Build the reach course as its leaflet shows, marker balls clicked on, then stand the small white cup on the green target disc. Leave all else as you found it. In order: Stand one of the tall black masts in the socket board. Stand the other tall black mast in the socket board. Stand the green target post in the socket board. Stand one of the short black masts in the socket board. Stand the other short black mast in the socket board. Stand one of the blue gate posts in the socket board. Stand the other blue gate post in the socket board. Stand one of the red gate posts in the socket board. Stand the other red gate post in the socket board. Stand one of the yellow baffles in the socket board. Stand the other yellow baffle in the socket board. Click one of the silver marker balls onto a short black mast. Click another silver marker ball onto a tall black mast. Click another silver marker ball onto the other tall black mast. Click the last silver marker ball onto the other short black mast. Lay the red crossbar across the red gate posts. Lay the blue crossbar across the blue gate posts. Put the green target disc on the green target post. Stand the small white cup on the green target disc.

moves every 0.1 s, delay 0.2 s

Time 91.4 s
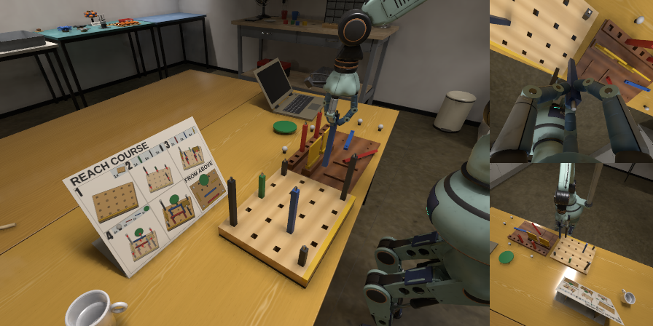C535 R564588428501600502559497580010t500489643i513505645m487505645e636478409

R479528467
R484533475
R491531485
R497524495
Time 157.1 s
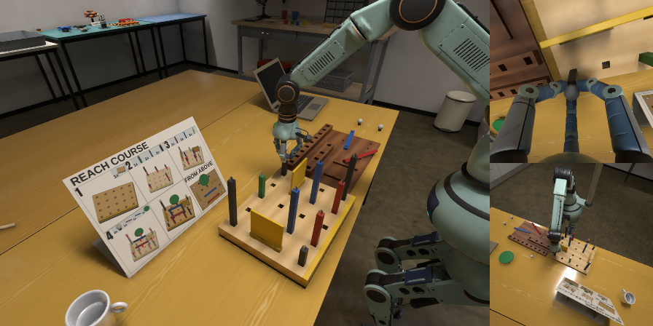C535 R535631447506600503401507486017t500484645i515509645m486508645e594511424

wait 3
Rt500508496i488494494m513495494
Rt500504499i495497498m506498498
Rt500499500i501500500m499500500
Rt500497500i502501500m498501500
Rt500496500i503502500m496502500
Rt500490500i508505500m492505500
Rt500491501i507505501m492505501
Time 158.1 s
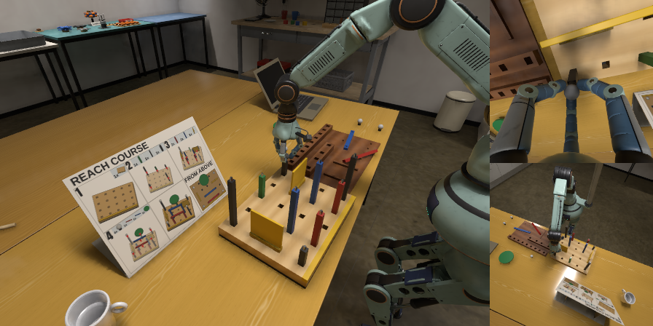C535 R535630447506600503401507486022t500481645i517509645m484509646e594511424

hold
hold
R500494500
R500485500t500499500i501500500
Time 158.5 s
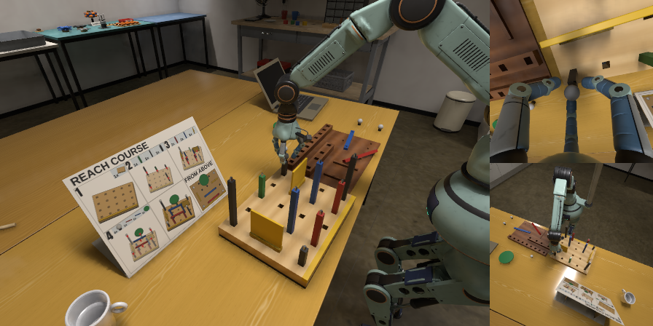C535 R535631447506600503401507486040t500472646i524514646m476514646e594511424

R501477507
R503473517500499500500
R505482530499498501500
R506498541499498501500
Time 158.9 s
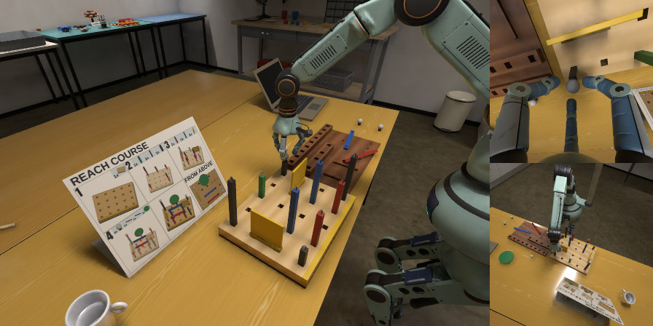C535 R535625448506600503401507486041t500471646i525514646m476514647e596508424

R507511547499498501500
R507517547500498502500
R507519545500498502500
R507521544
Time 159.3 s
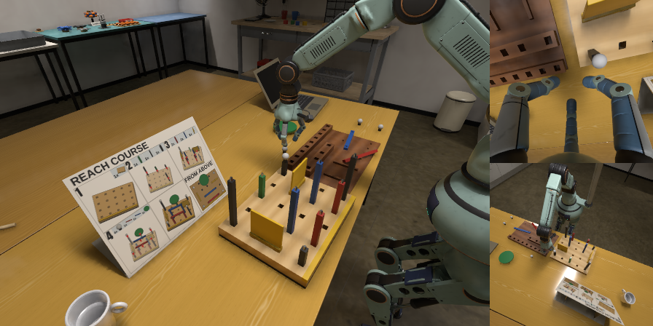C535 R538622464505600501402505483041t500471646i525514646m475514647e598510431

R506522542500498501500
R506524542500498502500
R506527538500499502500
R505530533500499502500
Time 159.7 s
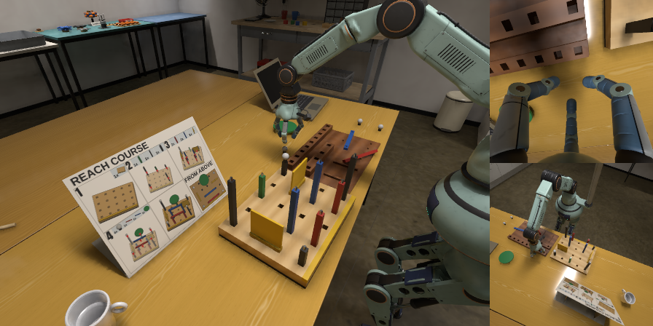C535 R540633486502600500402502479041t500471646i525514646m475514647e597523445

R503528522
R502523510
R500514502
R500505500
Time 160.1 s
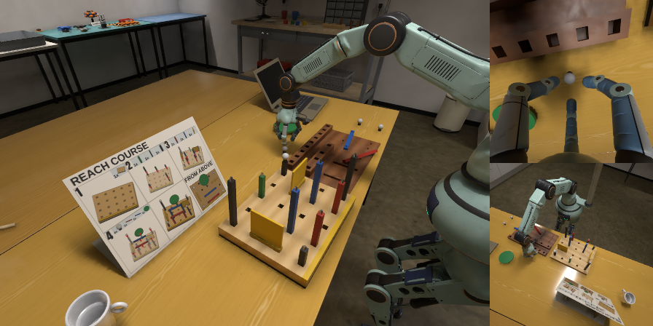C535 R542644498501600499402500478041t500471646i525514646m475514647e597532451

hold
R500500499500499500500
hold
hold
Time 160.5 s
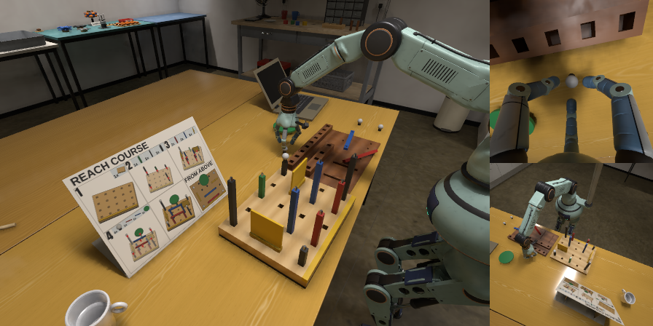C535 R542647499500600500402500478041t500471646i525514646m475514647e596535452

hold
R500508500
R500515499
R500517499
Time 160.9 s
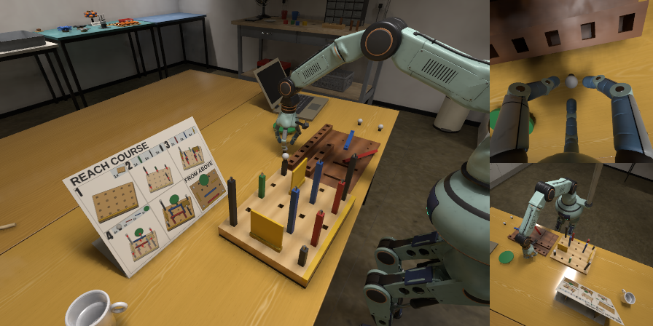C535 R542648498500600500403500478041t500471646i525514646m475514647e596534452

R500515500
R500509500
hold
hold
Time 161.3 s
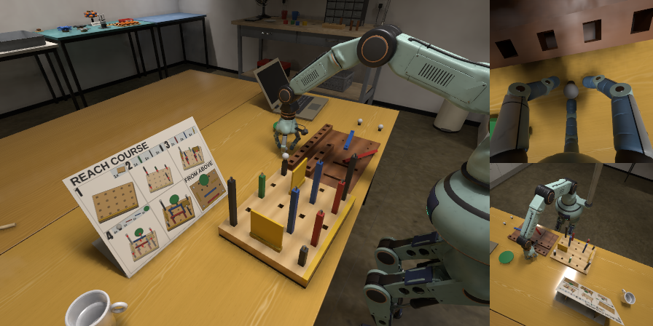C535 R542655498501600500403500478041t500471646i525514646m475514647e595539453

Rt500505500i496497500m505497500
Rt500511500i490494500m510494500
Rt500511500m510494500
Rt500501499i498499499m502498499
Rt500505498i493496497m507495497
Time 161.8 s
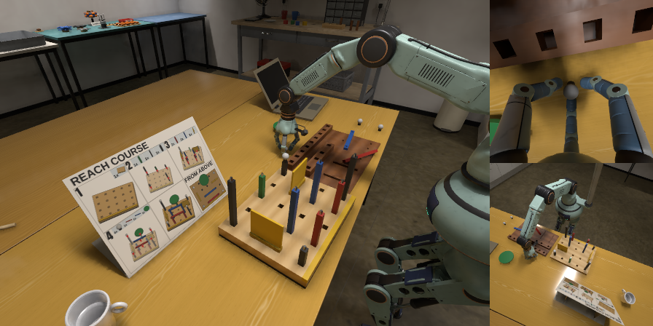C535 R542655498500600500403500478028t500478647i519511647m481511647e595539453

Rt500510496i488493494m512493493
R500499500t500513495i485492493m515492492
R500491499
R498482496
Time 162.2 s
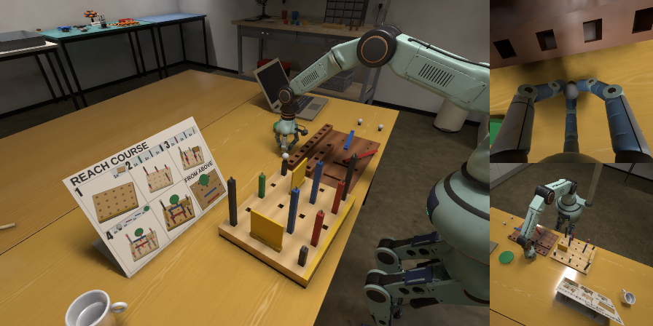C535 R542655498500600500403500478019t500482646i515509645m485508645e595539453

R492475484500501500500t500510496
R487474471
R483474464
R481475460
